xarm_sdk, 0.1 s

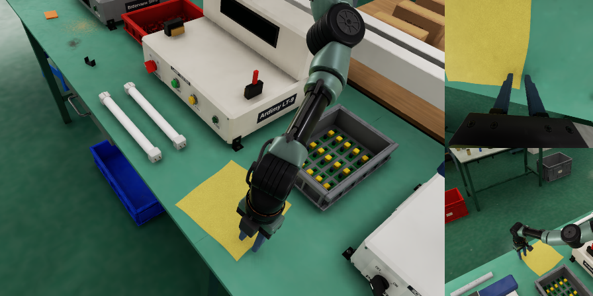R 571 -40 28, -3 -6 -100, 59 80 -7, 25. Camera 910 -89 696, -66 -5 -75, -12 99 5
arm.set_servo_cartesian([570.9, -39.7, 28.4, -176.2, 0.3, 143.7])
arm.set_gripper_position(268)

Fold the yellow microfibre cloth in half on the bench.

arm.set_servo_cartesian([568.7, -41.3, 23.0, -176.0, -0.2, 143.7])
